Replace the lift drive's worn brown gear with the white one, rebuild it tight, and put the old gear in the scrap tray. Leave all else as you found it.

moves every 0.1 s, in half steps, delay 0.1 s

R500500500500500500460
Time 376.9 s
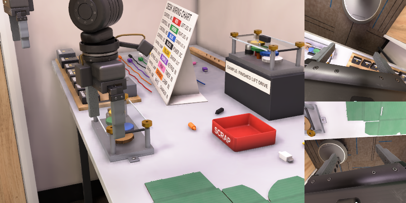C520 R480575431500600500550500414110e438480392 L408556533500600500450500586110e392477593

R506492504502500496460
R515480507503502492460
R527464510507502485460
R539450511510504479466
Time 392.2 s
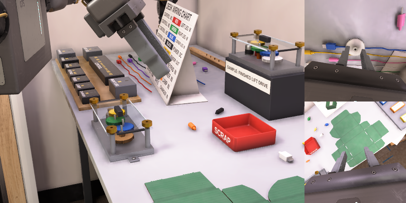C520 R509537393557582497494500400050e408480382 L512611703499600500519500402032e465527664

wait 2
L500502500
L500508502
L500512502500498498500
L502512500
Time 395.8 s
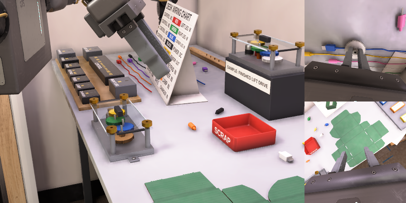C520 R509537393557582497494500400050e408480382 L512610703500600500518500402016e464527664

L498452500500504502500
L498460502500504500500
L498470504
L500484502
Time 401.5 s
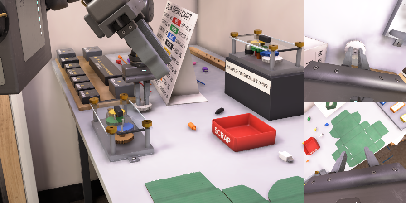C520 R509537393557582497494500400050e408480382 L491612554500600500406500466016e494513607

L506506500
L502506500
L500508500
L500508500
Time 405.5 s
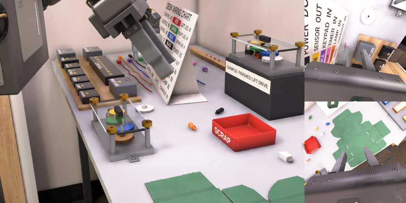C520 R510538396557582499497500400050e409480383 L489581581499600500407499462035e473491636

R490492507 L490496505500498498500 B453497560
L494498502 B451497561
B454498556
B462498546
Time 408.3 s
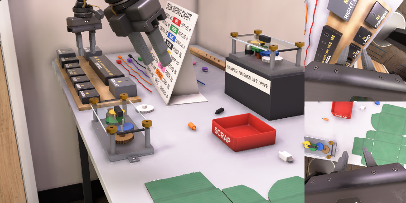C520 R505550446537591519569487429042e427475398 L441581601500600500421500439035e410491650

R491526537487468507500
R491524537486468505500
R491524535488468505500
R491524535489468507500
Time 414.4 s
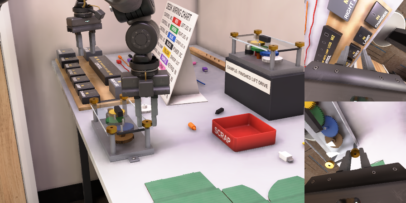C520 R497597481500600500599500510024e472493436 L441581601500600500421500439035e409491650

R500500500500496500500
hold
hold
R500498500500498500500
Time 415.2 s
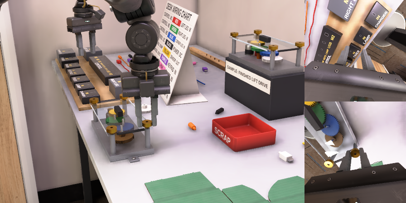C520 R497597481500600500599500515024e472493436 L441581601500600500421500439035e409491650

hold
R500498498500496500500
hold
hold
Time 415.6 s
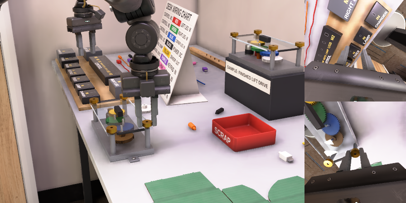C520 R497597481500600500598500518024e472493436 L441581601500600500421500439035e409491650

hold
R500498500498498500500
R500498500498494500500
R500498500500492500500
R500498500500492500500
R500498498500492500500
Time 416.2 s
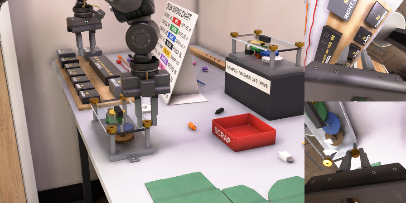C520 R497597481500600500598500521024e472493436 L441581601500600500421500439035e409491650

R500498498500492500500e502504496
R500498500500492500500
R500498500500492500500
R500498498500492500500
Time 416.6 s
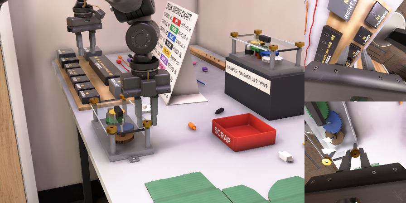C520 R497597481500600500597500526024e472493436 L441581601500600500421500439035e410491650

R500498498500494500500
R500498500500496500500
hold
R500498500500498500500
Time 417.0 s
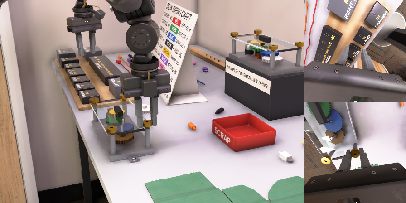C520 R497597481500600500595500530024e472493436 L441581601500600500421500439035e410491650

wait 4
R500496500
hold
hold
R500496500500500500506
hold
hold
hold
R498498500
hold
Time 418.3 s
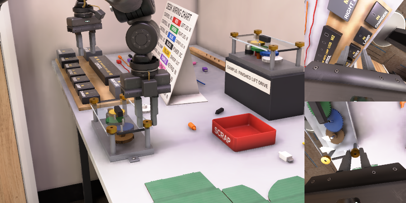C520 R497597481500600500595500531024e472493436 L441581601500600500421500439035e410491650

hold
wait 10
R498498500500492500500
R500498500500480500500
R500498500500472500500
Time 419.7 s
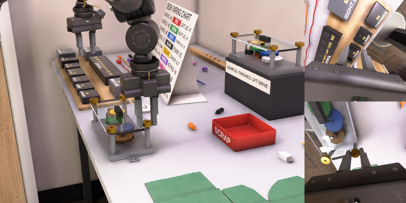C520 R497597481500600500594500533024e472493436 L441581601500600500421500439035e410491650

R500498500500468500500
R500498500500468500500
R500498500500468500500
R500498500500468500500
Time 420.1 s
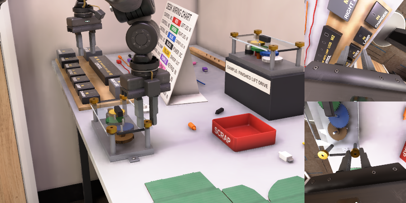C520 R497597481500600500585500552024e472492436 L441581601500600500421500439035e410491650

R500498500500468500500
R500498500500468500500
R500498500500468500500
R500498500500466500500
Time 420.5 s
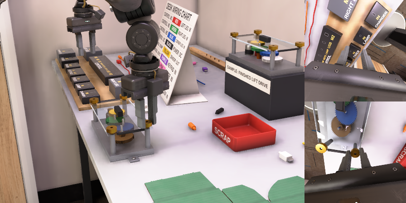C520 R497597481500600500571500570024e472491437 L441581601500600500421500439035e410491650

R500498500500468498500
R500498500500468498500
R500498500500468500500
R500498500500468500500
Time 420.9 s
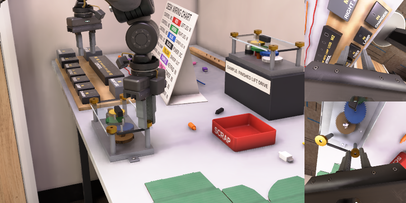C520 R497597481500600500553500585024e472490438 L441581601500600500421500439035e410491650

R500498500500468500500
R500498500500468500500
R500498500500468500500
R500498500500474500500
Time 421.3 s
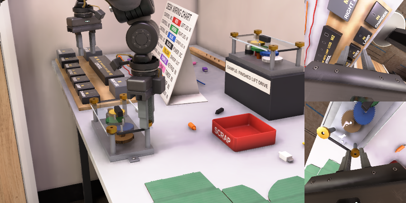C520 R497597481500600500532500595024e471489439 L441581601500600500421500439035e410491650

hold
hold
hold
R500498500500484500500
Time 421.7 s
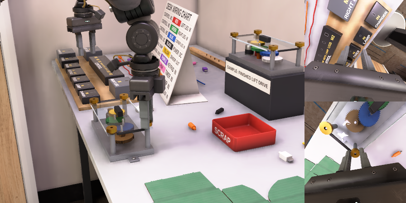C520 R497597481500600500521500598024e471488439 L441581601500600500421500439035e410491650

R500498500500456500500
R500498500500434500500
R500498500500426500500
R500498500500426500500
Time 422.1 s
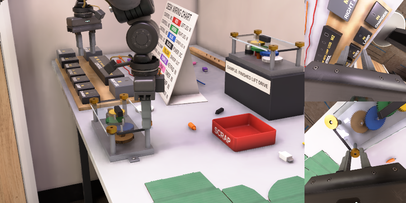C520 R497597481500600500487500599024e471487441 L441581601500600500421500439035e410491650

R500498500500426500500
R500498500500426500500
R500498500500426500500
R500498500500426500500
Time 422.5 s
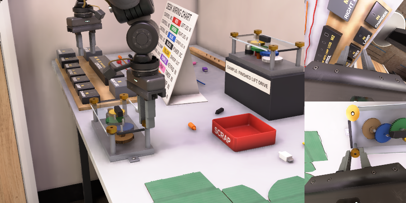C520 R497597481500600500444500583024e471486442 L441581601500600500421500439035e410491650

R500498500500426500500
R500498500500426500500
R500498500500426500500
R500498500500426500500
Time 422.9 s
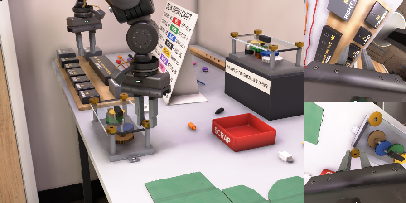C520 R497597481500600500410500544024e471486442 L441581601500600500421500439035e410491650

R500498500500426500500
R500498500500426500500
R500498500500426500500
R500498500500426500500
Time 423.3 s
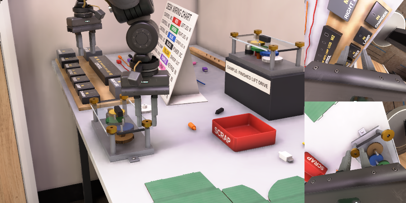C520 R497597481500600500400500492024e471486442 L441581601500600500421500439035e410491650

R500498500500426500500
R500498500500426500500
R500498500500426500500
R500498500500424500500
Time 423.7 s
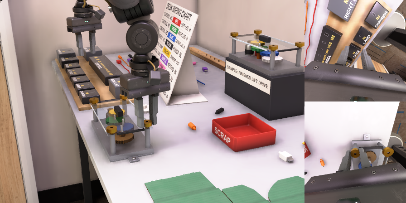C520 R497597481500600500418500443024e470486442 L441581601500600500421500439035e410491650

R500498500500442500500
R500498500500470500500
hold
hold
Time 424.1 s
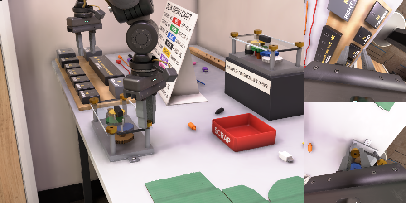C520 R497597481500600500447500415024e470485442 L441581601500600500421500439035e410491650

R500500500
R500498500
Re501506492
R500496500
R500500500
hold
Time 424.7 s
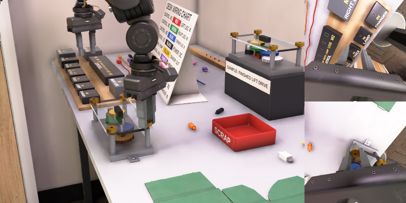C520 R497597481500600500447500415024e471486441 L441581601500600500421500439035e410491650

hold
hold
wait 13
R500500500500500500514
hold
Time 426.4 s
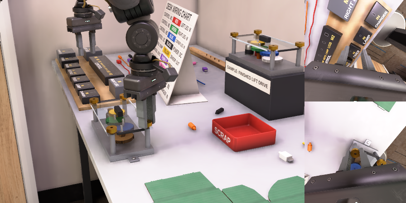C520 R497597481500600500447500415024e471486441 L441581601500600500421500439035e410491650

hold
hold
hold
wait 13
R500502500500510500500
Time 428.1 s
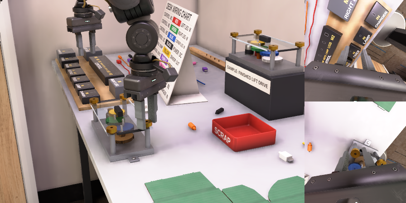C520 R497597481500600500447500415038e471486441 L441581601500600500421500439035e410491650

R500502500500534500500
R500500500500554500500
R500498500500562500500
R498500498500564500500
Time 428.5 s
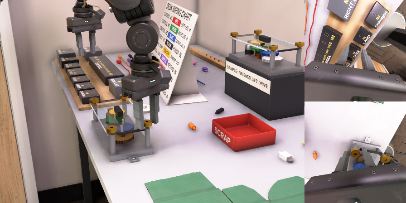C520 R497597481500600500426500432038e471487441 L441581601500600500421500439035e410491650

R498500500500566500500
R500500500500564500500
R500500500500564500500
R500500500500566500500
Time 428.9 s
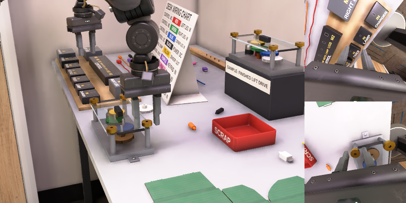C520 R497597481500600500404500472038e471488440 L441581601500600500421500439035e410491650

R500500500500564500500
R500500500500564500500
R498500500500564500500
R498500500500564500500
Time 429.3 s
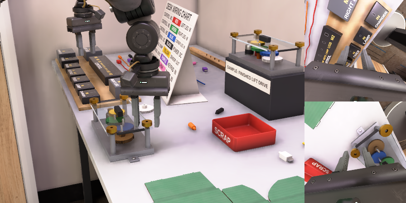C520 R497598481500600500402500519038e472490439 L441581601500600500421500439035e410491650

R500498500500566500500
R500498500500566498500
R500500500500564498500
R500500500500564500500
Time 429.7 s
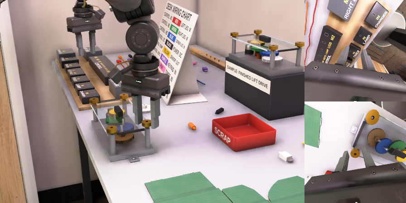C520 R497597481500600500421500561038e472491438 L441581601500600500421500439035e410491650

R502500500500564500500
R500500500500564500500
R500500500500566500500
R498500500500564500500
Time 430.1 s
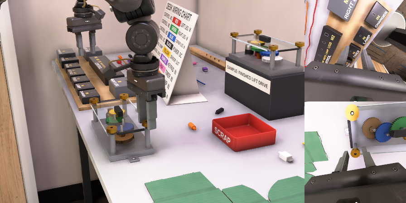C520 R497597481500600500456500590038e472492437 L441581601500600500421500439035e410491650

R500500500500564500500
R500500500500564500500
R500500500500564500500
R500500500500566500500
